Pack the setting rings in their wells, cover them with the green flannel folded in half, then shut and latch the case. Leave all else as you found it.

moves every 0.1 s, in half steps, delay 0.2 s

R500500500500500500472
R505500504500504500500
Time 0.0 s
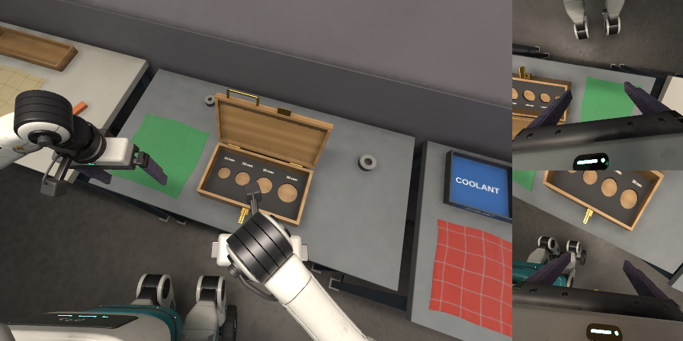C568 R501638256493600496600507494128e545600203 L426638298496600499400496501128e360596274

R512500509500512500500
R521500516500522500500e495488491
R526498522500528500500e490478487
R527498523500532500500e489476488
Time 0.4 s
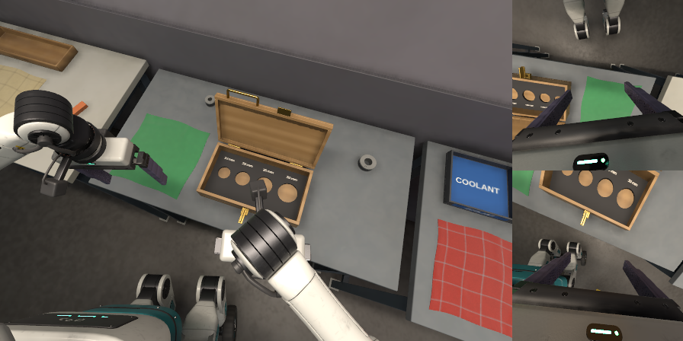C568 R503638257492600496599507487120e545600203 L426638298496600499400496501128e360596274

R527500523502532499500e489476488
R529498522502532499500e486472487
R530496524502532499500
R530498524500532500500
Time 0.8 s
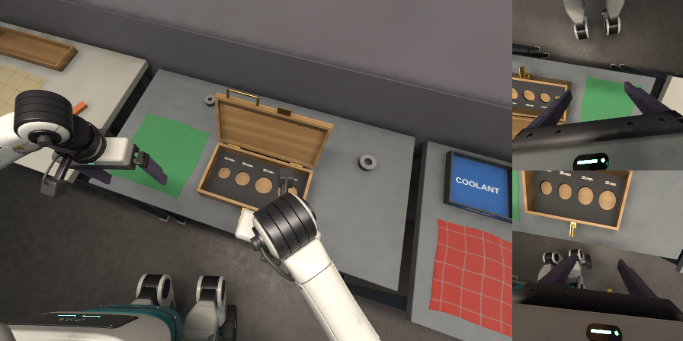C568 R509638262491600498593507464100e543595200 L426638298496600499400496501128e360596274

R530500524499532498500
R530500524499532498500
R530498524502532499500
R530500524502532499500
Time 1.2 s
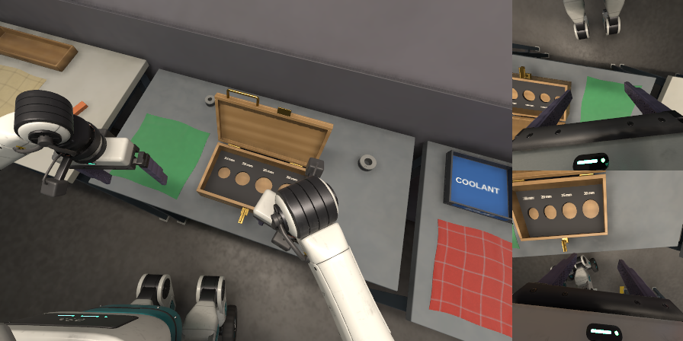C568 R516637268491600500581507442100e541592200 L426638298496600499400496501128e360596274

R530500524502532499500
R530498524500532500500
R530498524500532500500
R530498524502532499500
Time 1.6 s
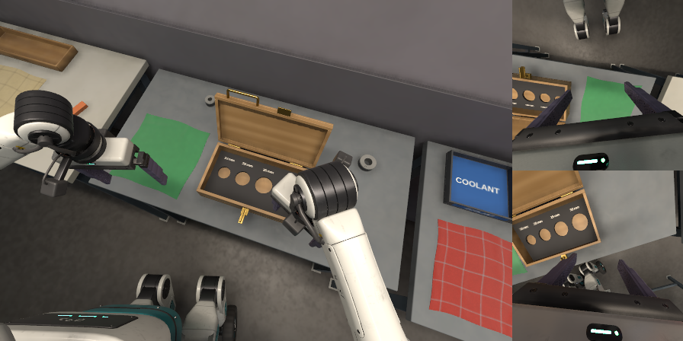C568 R522637273492600502565507424100e540589202 L426638298496600499400496501128e360596274

R530498524502532499500
R530498524500532500500
R528498525500532500500
R528498525502532499500
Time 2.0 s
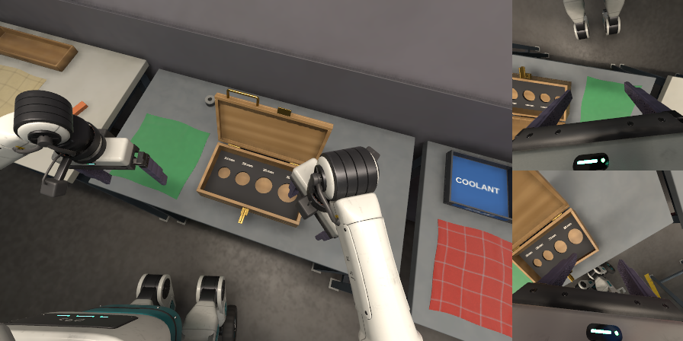C568 R529637278492600504544507410100e538586205 L426638298496600499400496501128e360596274

R528498525502532499500
R531498526500532500500
R531500526500532500500
R528498525501532497500
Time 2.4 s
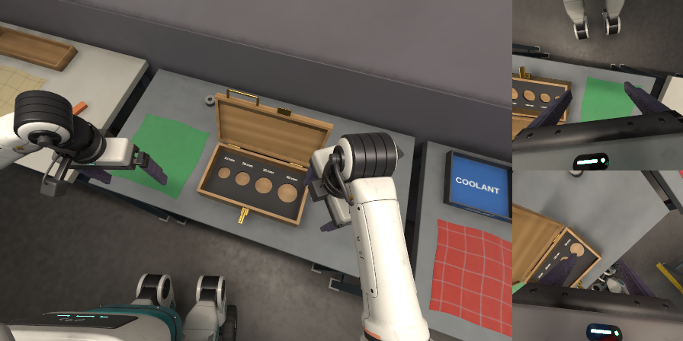C568 R535636284493600506520507402100e536584210 L426638298496600499400496501128e360596274

R527496523501532497500
R530498524500530500500
R532500523500530500500
R533498525502532499500
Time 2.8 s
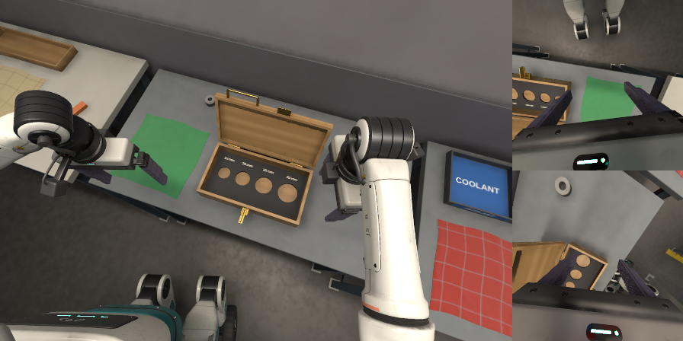C568 R542636289496600507496507400100e533582215 L426638298496600499400496501128e360596274

R531496526502532499500
R525498523500528500500
R518500515500520500500
R509500508502512499500
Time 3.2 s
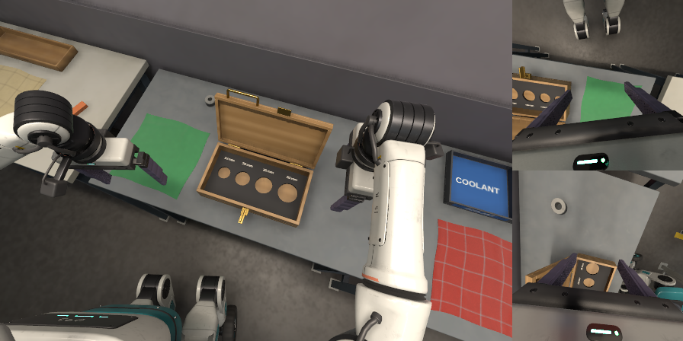C568 R549635295497600508472507404100e530582223 L426638298496600499400496501128e360596274

R504500502
hold
hold
L500498500
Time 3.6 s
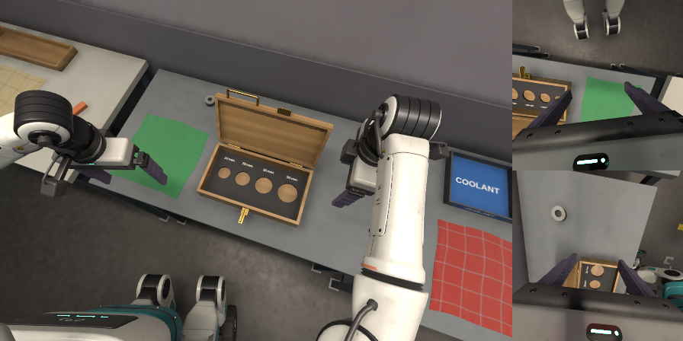C568 R550635296498600509465507407100e529582226 L426638298496600499400496501128e360596274

R500490500e503494501 L500490500e500490500
R500476500e503478501 L500476500e500476500
R500462500e499464503 L500462500e500462500
R500450500e498458504 L500450500e503456498
R500450500e498458504 L500452500e503456498
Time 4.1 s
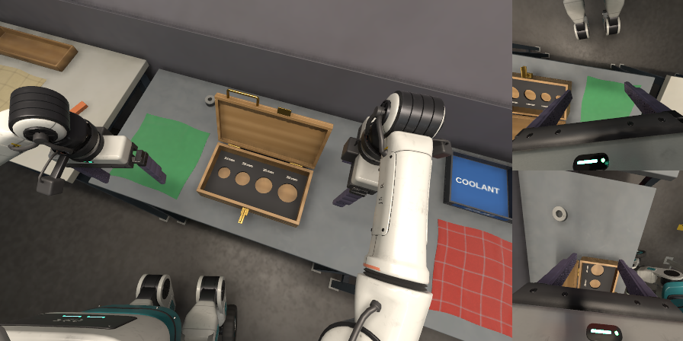C568 R550633296498600509465507407100e530580225 L426635298496600499400496501128e360594274

R500460500e498460501 L500460500e500460500
R500464500e500462500 L500464500e498462501
R500462500e500460500 L500462500e500462500
R500462500e500460500 L500462500e500462500
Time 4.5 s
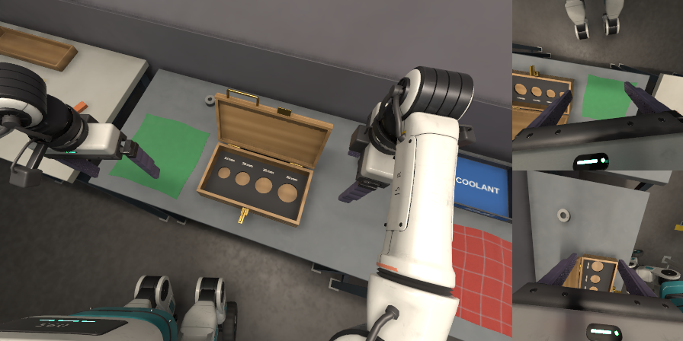C568 R550623296498600509465507407100e529571226 L426625298496600499400496501128e360584273

R500460500e501460502 L500460500e500460500
R500464500e503462501 L500464500e498462501
R500474500e503464498 L500474500e495466503
hold
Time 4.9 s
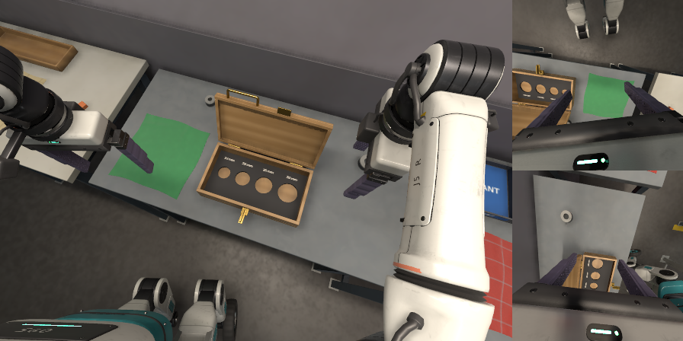C568 R550614296498600509465507407100e529562226 L426617298496600499400496501128e360575273

L500498500
R500500500
hold
hold
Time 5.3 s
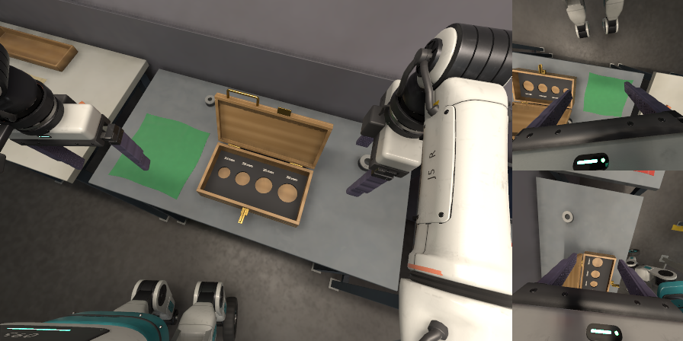C568 R550611296498600509465507407100e530557225 L426614298496600499400496501128e360571274

B501500499
B508500493
B521500481
B536499467
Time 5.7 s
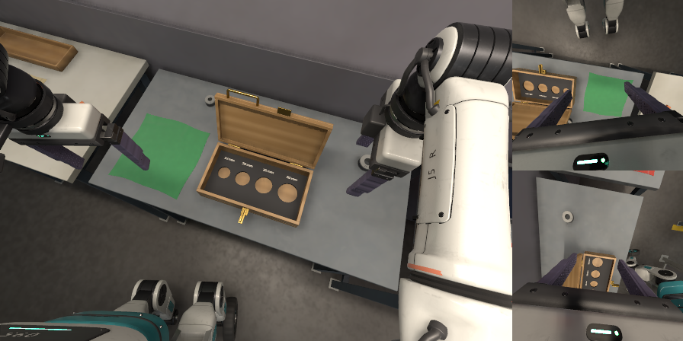C568 R550610296498600509465508407100e530557225 L426613298496600499400496501128e360571274

R504504502 B547498457
L504502502 B555497450
B558497447
B556498448
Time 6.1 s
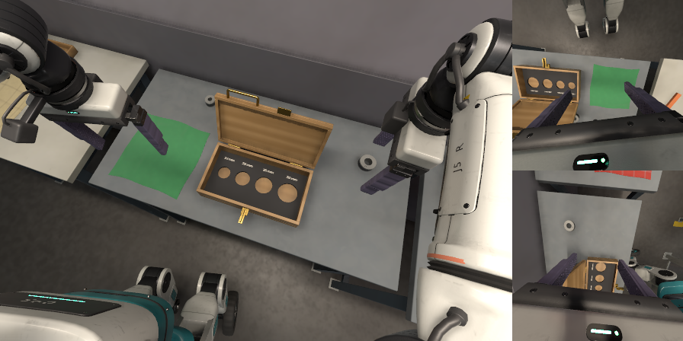C568 R560610297499600509457508410100e533557228 L436613310496600499401496510128e368571292

L501500502 B550498453
B541498462
B528499474
R499498498 B513500487
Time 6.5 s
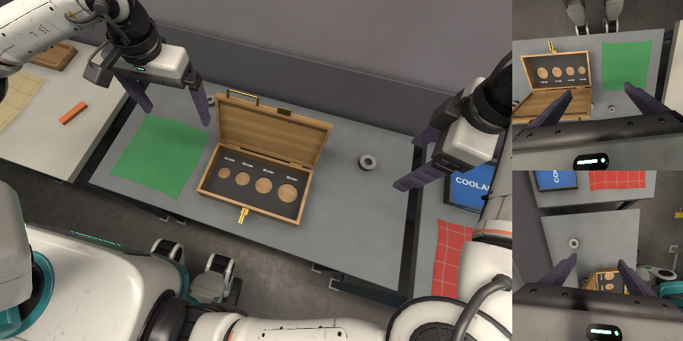C568 R578611298500600509443507418100e540557233 L458613330496600500403496525128e388571322

R496496500 L494498497
hold
hold
hold
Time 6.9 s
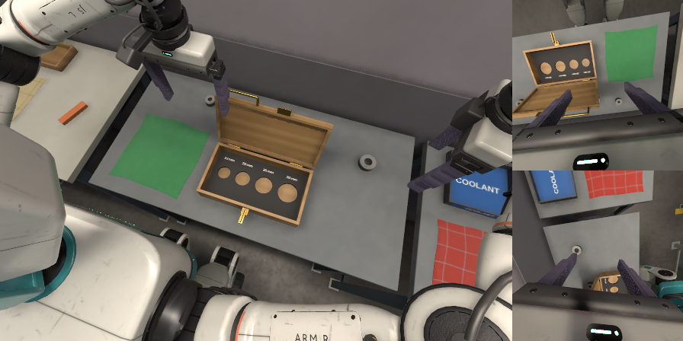C568 R584611297500600509439507421100e543557235 L465613335496600500405496530128e395571331

hold
hold
R500506504500500500480 L494502506498492501460
R502514511 L487506514497484499460e484494505
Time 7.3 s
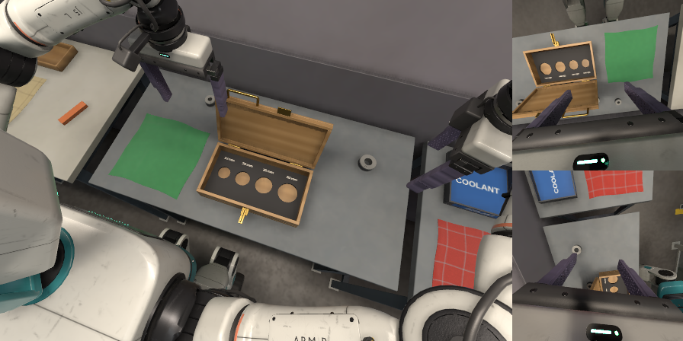C568 R583610297501600509439507421100e543557235 L465613334496600500405496530128e394571331

R502520515 L482510522495476499460e474488503
R501522518 L477508525495472499500e471486503
R503524521 L477508527495470499460e471488503
R503526521 L477508527495468499465
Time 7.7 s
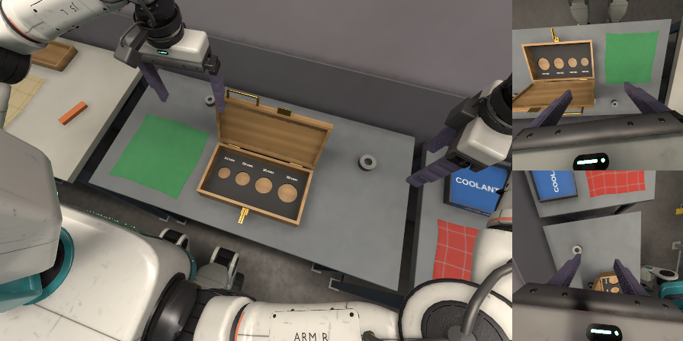C568 R584613299501600509439507421080e543558237 L463615337496600497402497519127e391570332

R503528521 L478510529495468499500
R503526521 L478510529493468500500
R504526523 L478510529493468500500
R504526523 L478512529495468499500
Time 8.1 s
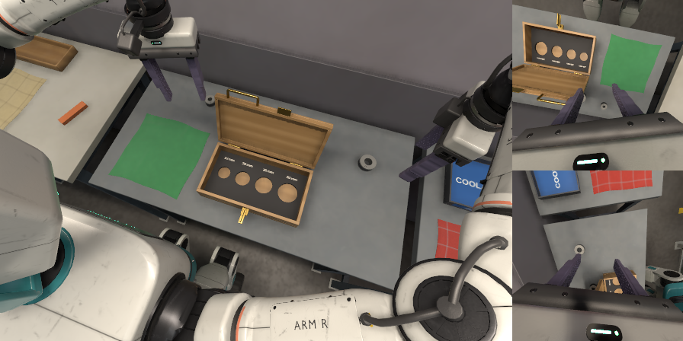C568 R584619303500600509439507421080e544560241 L458616343499600492400498496070e385569333

R503526521 L476510530496468500500
R503526521 L475510528496470500500
R504526523 L477510527495470499500
R504526523 L477510527493468500500
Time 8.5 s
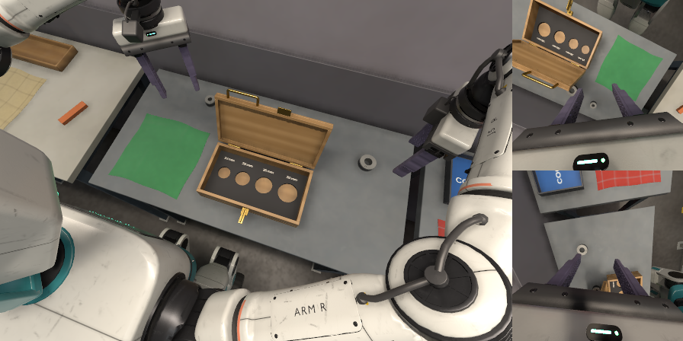C568 R585625308500600509439507421080e544562245 L453619350502599488404498471070e380571335

R505526520 L478510529493468500500
R504528519 L480512530495468499500
R504528519 L489518529496468498500
R504528519 L496528533495470496500
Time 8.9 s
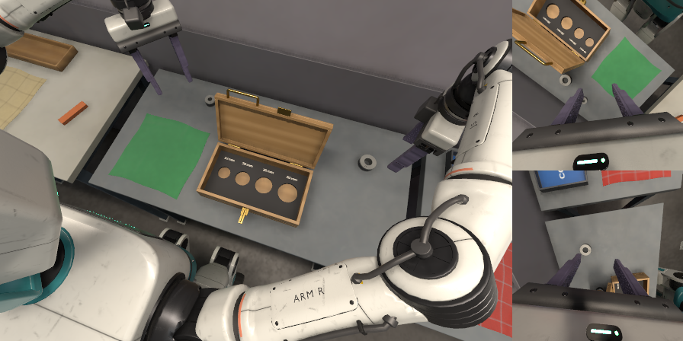C568 R586631313501600509439507421080e544565250 L448621357506598484414496449070e375574337

R503528517 L502538531497470495500e486514508
R502528515 L505542529497468495500
R502528515 L505542529497468495500
R502530515 L506542531497468495500
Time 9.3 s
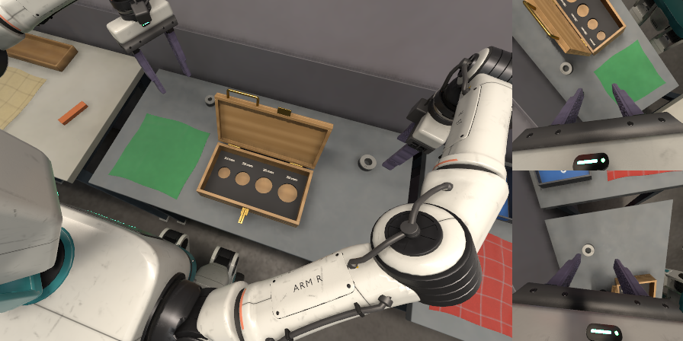C568 R586637317500600509439507421080e545568255 L447627364512598482428497430070e372577339

R502532515 L507542533499468494500
R504532514 L507544533499470494500
R503530512 L507544533496470493500
R504530514 L507542533496468493500
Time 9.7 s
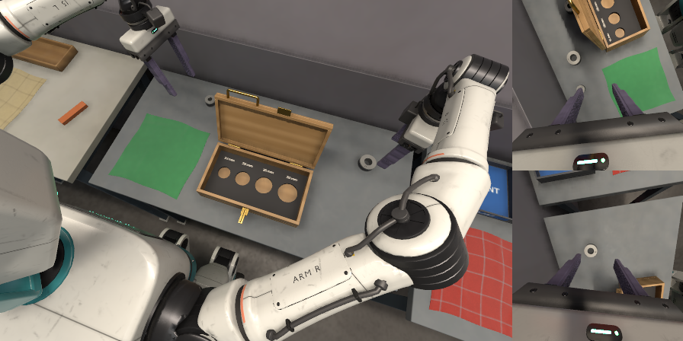C568 R587644320500600509439507421080e545571258 L449636371521597484448497415070e369582341

R504530514 L506542534499468494500
R503530512 L505544532499468494500
R503530512 L506544531497468495500
R503530512 L506542531497470495500
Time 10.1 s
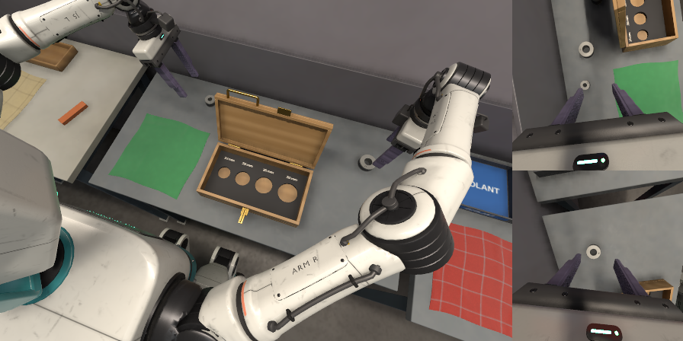C568 R588650323501600509439507421080e545575262 L451645379528595488469497405070e368587342

R502524511 L506532527499476494500
R501518506 L504522519500484496500
R502508503 L502512508
L501504502500498500500
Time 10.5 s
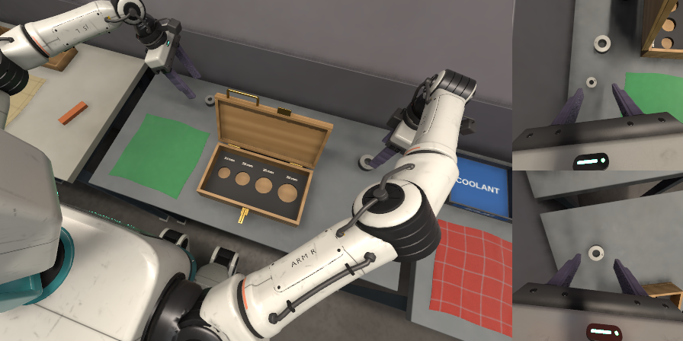C568 R588657326500600509439507421080e545579265 L452654385534594492491495401070e367592343

hold
hold
hold
R500508500500500500492 L506508503501494502488
R500518500 L512518505500490504500
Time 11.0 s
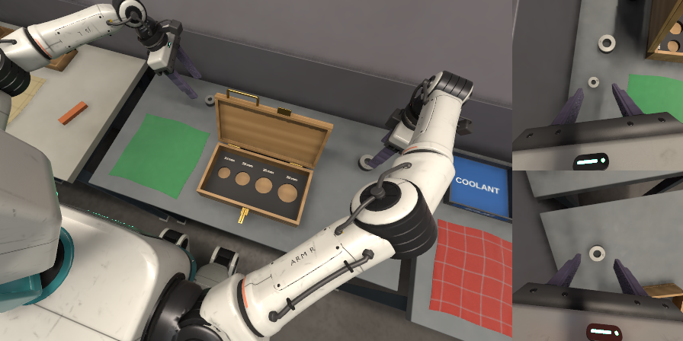C568 R588658326501600509439507421080e545580266 L452656386535593493494495400070e367592343

R500528500 L517528506500484507500
R501532502 L521534509500480507500
R499534503 L521538509501480509500
R499536503499500498500 L518540508501480509500
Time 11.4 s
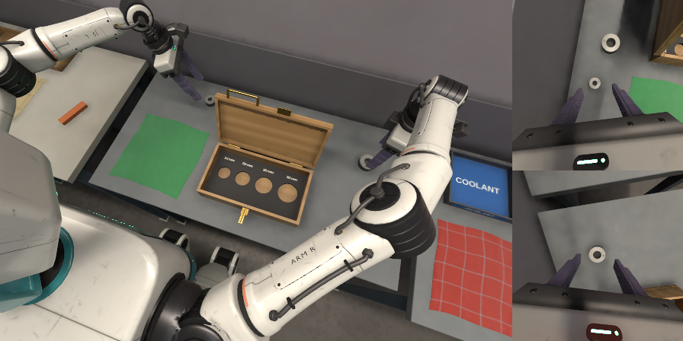C568 R588661326501600509439507421080e545581266 L454659388533594496502495400070e371593343

R499536503 L516538507501482506500
R498534501e491506517 L511538507501484506500
R497532502e479496528 L509540504
R498530501e475494533 L505540501
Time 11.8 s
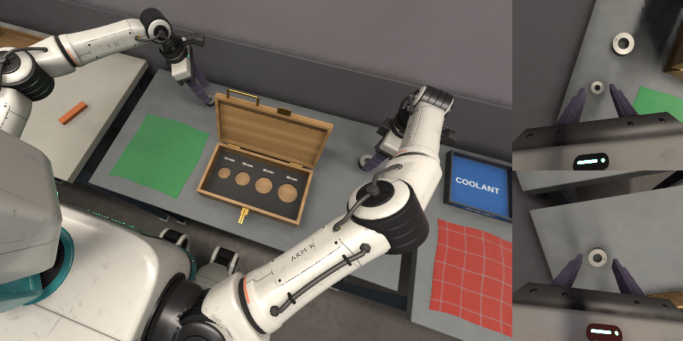C568 R588669327501600508439507421072e546585268 L458668390527596500517496402058e379596343

R499524498 L502532503
R500516496 L501522502
Re499496503 L502510499
R500502500
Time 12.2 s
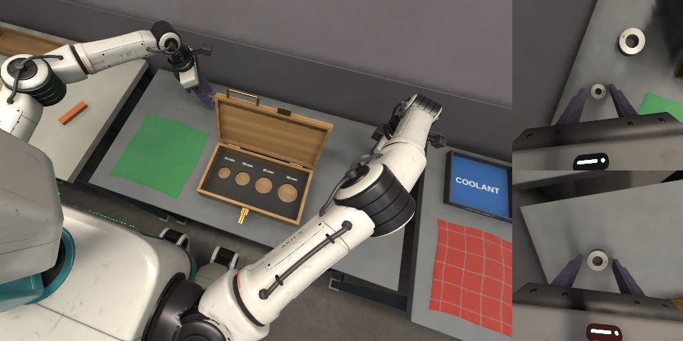C568 R588675327501600508439507421072e542584273 L460676390526597501521496402058e382600343

hold
hold
L500500500
hold
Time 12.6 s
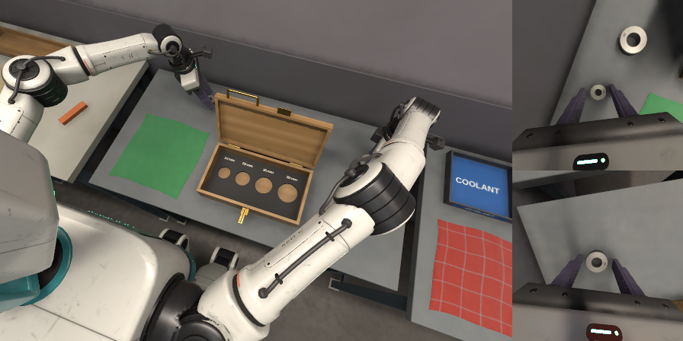C568 R588677326501600508439507421072e542584273 L460678390526597502521496402058e382600343

hold
hold
L499500498
hold
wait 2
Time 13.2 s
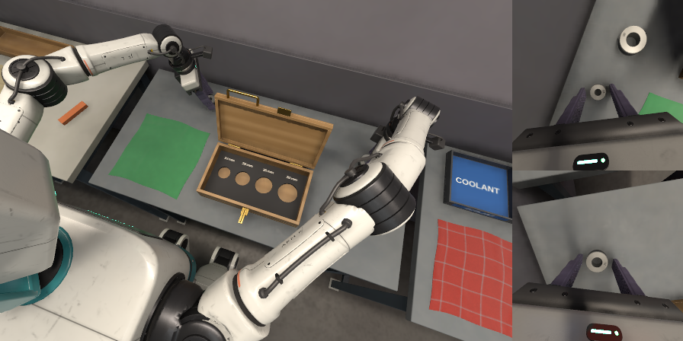C568 R588677327501600508439507421072e542584273 L460678390526597502520496402058e382600343

R500500500500500500468 L500500500500500500468
hold
hold
hold
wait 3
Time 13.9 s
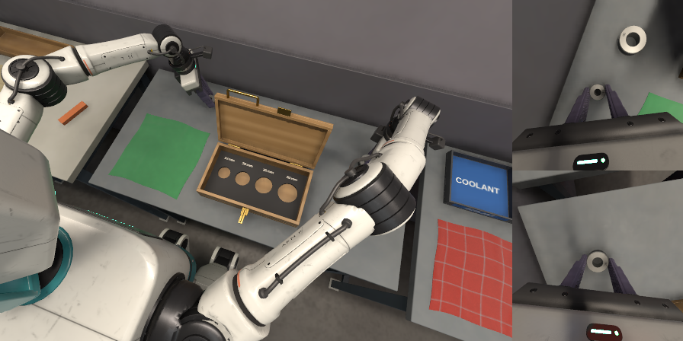C568 R588676327501600508439508421052e542584273 L460678390526597502520496402038e382600343

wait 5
R500494500 L501484502
R503486501 L500468500
R504472502 L500454496
R501466502e505492488 L496448489
R497464499 L491452477500502500500
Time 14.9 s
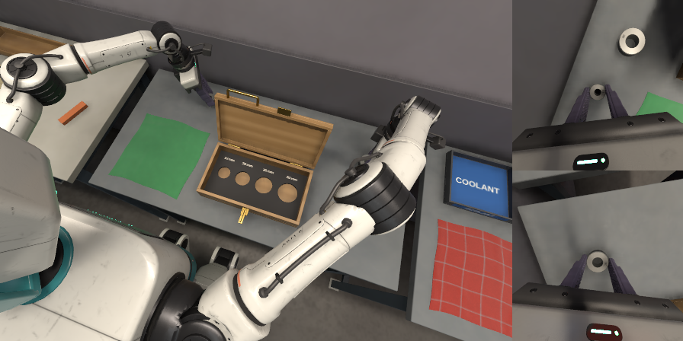C568 R588676327501600508439507421052e542584273 L460674390526597501521496402037e382599343

R496466493e509486479 L490460467500506500500
R494470490 L486468452500508500500
R492476486 L486476444500510500500
R489478485501498502500e510478473 L484480440498510501500
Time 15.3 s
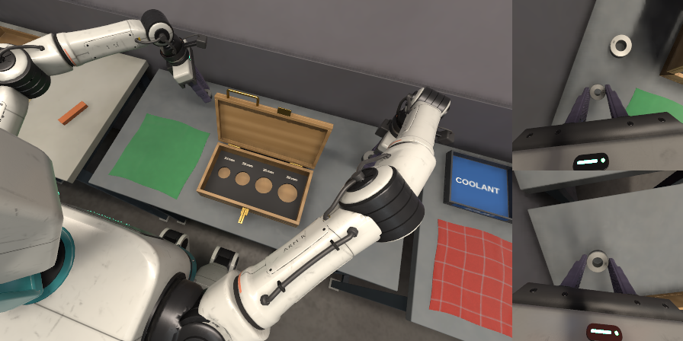C568 R588669326501600508439507421052e543581270 L458665386526597502519497402037e377593343

R487480482498496501500 L481482439497508499500
R485484478498496501500e512482465 L484482440497508499500
R484486477500496500500 L487484441498510501500
R482488476501496502500 L491486441500510500500
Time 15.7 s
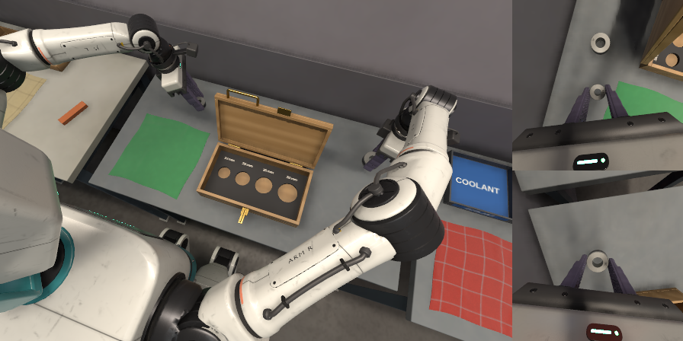C568 R585664323501600508440507420052e544576265 L455660373526597500512497401037e367588342

R481488472500496500500 L493490440500510500500
R481490472500496500500e508482461 L497494439498512501500
R481492472 L502496436498512501500
R481494472498498501500 L505498437500510500500
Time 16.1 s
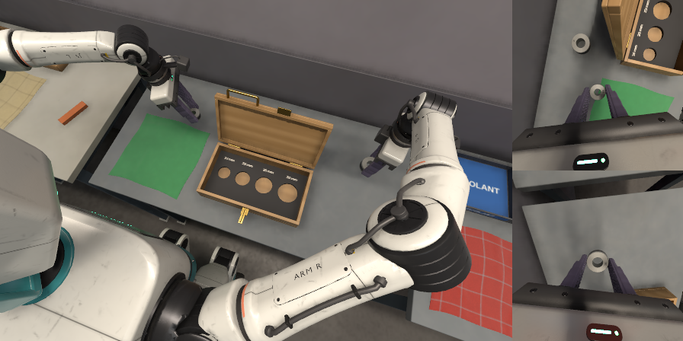C568 R582662317501600508443507418052e546571256 L453657359526597498505497400037e361584341

R480492473500496500500 L503498438500510500500
R480490473500496500500 L502496436498510501500e502486496
R480490473498496501500 L504496435497510499500
R482490473 L507500436499512498500
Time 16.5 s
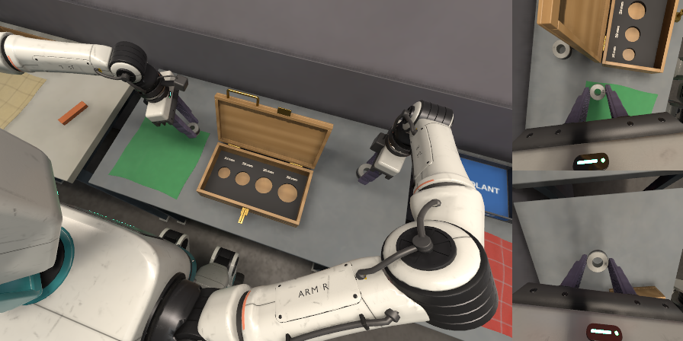C568 R578660311501600509445508417052e547567248 L453657346525597496496497400037e361582341

R482492473500496500500 L509502439500510500500
R482490473 L520500447500508500500
R481490474501496502500 L532498456500506500500
R480492473 L544500465
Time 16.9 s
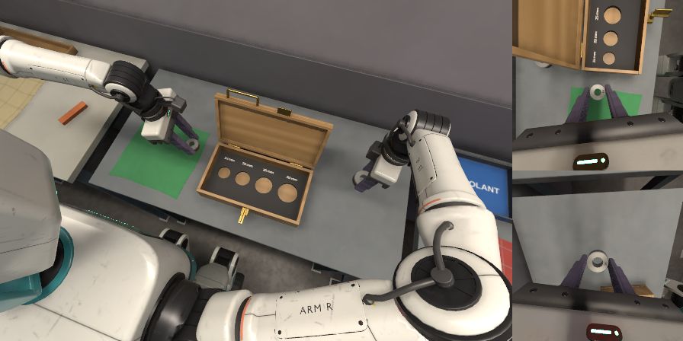C568 R573659305500600508448507415052e547564241 L455657332525597494489497401037e363580340

R480492470498496501500 L554502473e559492494
R480492470 L558504476
R479492471500496500500 L555506480
R480490473500496500500 L547514485
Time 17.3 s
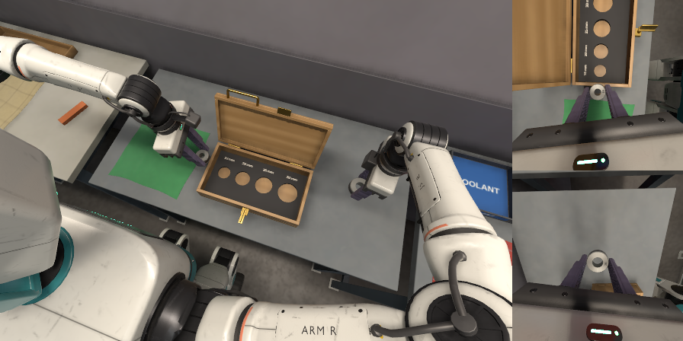C568 R569657299500600509450507414052e546562234 L464657323524597493486496401037e374579339

R481490472 L538524490
R481492472498496501500 L524538493
R482492473e490488475 L512546497
R485492478500498500500 L504542500
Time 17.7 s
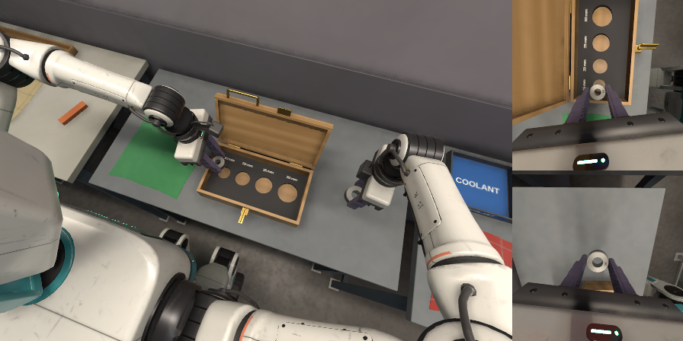C568 R565656293500600509452508413052e545560227 L475661320524597493486496401037e385580338

R489492485500498500500 L500530500
L500516500
hold
hold
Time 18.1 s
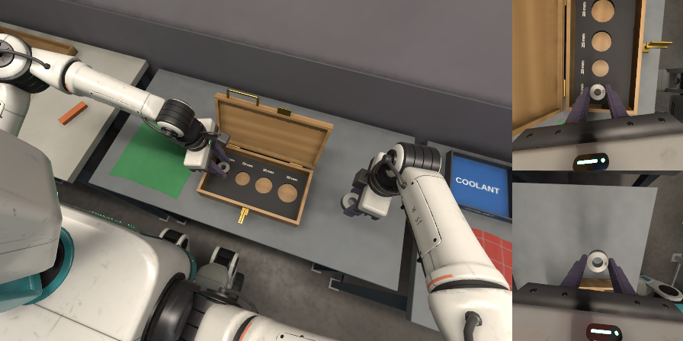C568 R562654288499600509454508412052e544559222 L477669320525597493486496401037e388585339

hold
L497498499
L496500498
L495504496
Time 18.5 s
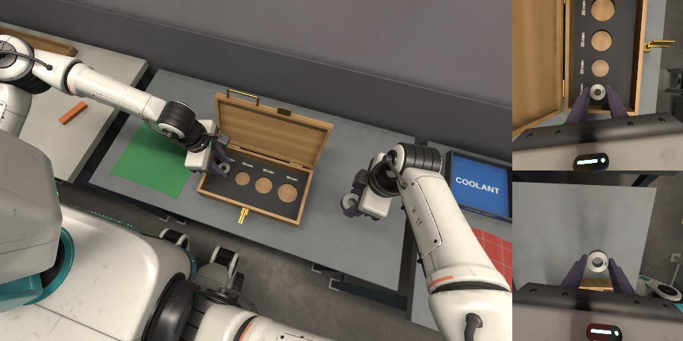C568 R562654288499600509454507411052e544559222 L477670319525597493486496401037e388585339

L495506496
L496506498
L497506499
L500506500
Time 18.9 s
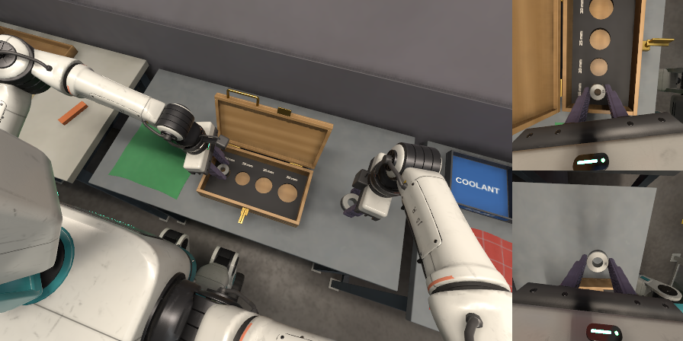C568 R562654288499600509454507411052e544559222 L476671319525597493486497401037e388585339

L500506500
L500506500
L500506500
L500506500
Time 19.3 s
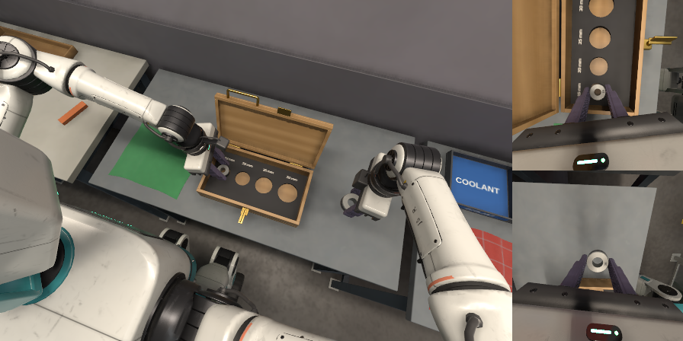C568 R562654288499600509454507411052e544559222 L476673319525597493486497401037e388586339

L499506498
L499506498
L500504500
hold
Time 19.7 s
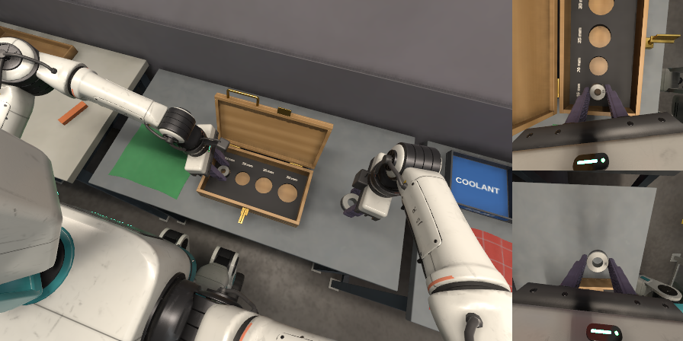C568 R562654288499600509454507411052e544559222 L476674319525597493486497401037e388587339

hold
L500502500500500500517
hold
hold
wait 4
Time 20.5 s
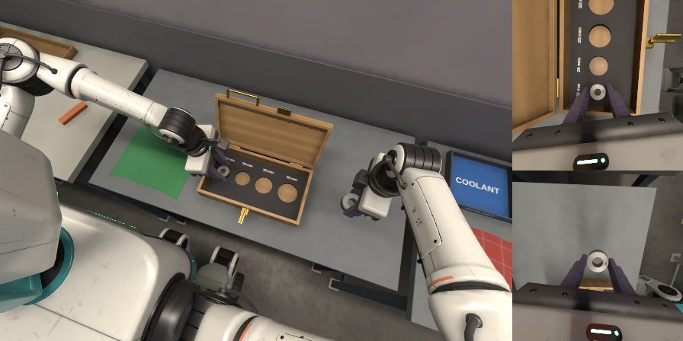C568 R562654288499600509454507411052e544559222 L476675319525597493486497401053e388587339

hold
R490498503 L499488498
R480496505 L499470498
R468496509 L500450500
R462496510 L496442500
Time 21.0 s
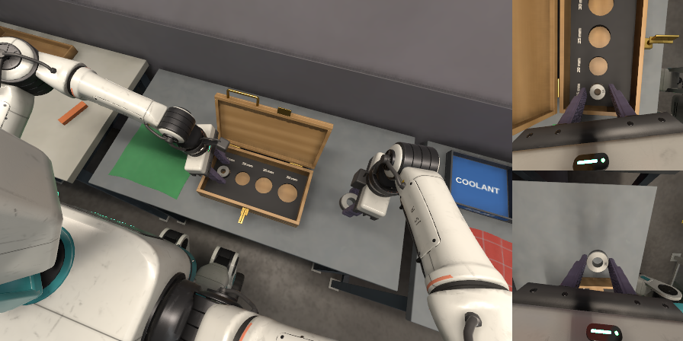C568 R560654289499600509454507412052e544558222 L476673318525597493486496401054e388587339

R459496512 L490444503
R459496512 L483452510500502500500e473474497
R459496512 L471464517499502498500
R459496512e498496508 L463476524497504495500
